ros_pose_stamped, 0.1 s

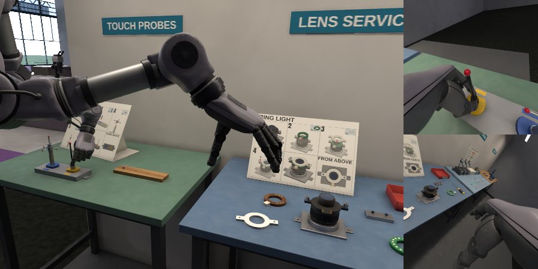R 585 -427 1204, 7 3 -100, 91 -41 5, 96, tips 15 -12 123, 26 105 124, 5 106 125, -16 106 122, -40 102 103. L 185 355 941, -42 5 -91, -13 99 11, 3, tips 14 -33 124, 21 -58 125, 5 -44 63, -12 -42 56, -28 -40 51. Base. Camera 348 -873 1399, 31 91 -28, 95 -32 2
right_pose: {position: {x: 0.5851, y: -0.4267, z: 1.2038}, orientation: {x: 0.840, y: 0.542, z: 0.036, w: 0.008}}
right_gripper: {position: 0.0960}
right_thumb: {thumb_x: 0.0150, thumb_y: -0.0120, thumb_z: 0.1231}
right_index: {index_x: 0.0259, index_y: 0.1054, index_z: 0.1244}
right_middle: {middle_x: 0.0050, middle_y: 0.1063, middle_z: 0.1253}
right_ring: {ring_x: -0.0161, ring_y: 0.1062, ring_z: 0.1217}
right_little: {little_x: -0.0397, little_y: 0.1020, little_z: 0.1032}
left_pose: {position: {x: 0.1847, y: 0.3547, z: 0.9406}, orientation: {x: 0.074, y: -0.974, z: -0.041, w: 0.210}}
left_gripper: {position: 0.0029}
left_thumb: {thumb_x: 0.0137, thumb_y: -0.0332, thumb_z: 0.1239}
left_index: {index_x: 0.0214, index_y: -0.0577, index_z: 0.1253}
left_middle: {middle_x: 0.0050, middle_y: -0.0445, middle_z: 0.0629}
left_ring: {ring_x: -0.0117, ring_y: -0.0422, ring_z: 0.0561}
left_little: {little_x: -0.0276, little_y: -0.0395, little_z: 0.0514}
base: {forward: 0.0000, left: 0.0000, turn_left: 0.000}

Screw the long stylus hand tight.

right_pose: {position: {x: 0.5848, y: -0.4268, z: 1.2037}, orientation: {x: 0.840, y: 0.542, z: 0.036, w: 0.007}}
left_pose: {position: {x: 0.1845, y: 0.3529, z: 0.9406}, orientation: {x: -0.053, y: -0.974, z: -0.068, w: 0.209}}
left_gripper: {position: 0.0000}
left_thumb: {thumb_x: 0.0166, thumb_y: -0.0452, thumb_z: 0.1204}
left_index: {index_x: 0.0205, index_y: -0.0457, index_z: 0.1208}
left_middle: {middle_x: 0.0050, middle_y: -0.0445, middle_z: 0.0628}
left_ring: {ring_x: -0.0116, ring_y: -0.0422, ring_z: 0.0560}
left_little: {little_x: -0.0275, little_y: -0.0401, little_z: 0.0509}
base: {forward: 0.0001, left: 0.0000, turn_left: 0.000}
